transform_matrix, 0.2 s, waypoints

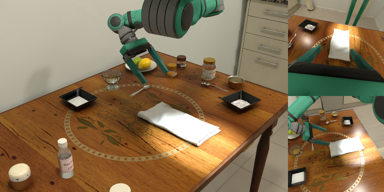R 288 -208 151, -76 -2 -64, -3 100 0, 126. Camera -520 709 738, 60 -63 -49, -73 -69 0
matrix: -0.644 -0.030 -0.764 0.288 -0.023 1.000 -0.021 -0.208 0.764 0.004 -0.645 0.151; gripper: 0.126

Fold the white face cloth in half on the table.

done
